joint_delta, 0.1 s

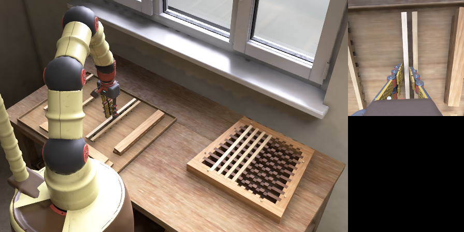R joints -32 32 38 79 0 31 34, 534 316 42, 0 0 -100, -3 -100 0, 20. Torso joints 259. Base. Camera -485 -761 1388, 59 43 -68, 58 -81 0

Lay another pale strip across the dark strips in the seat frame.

R500503501498500498500500 B500500500
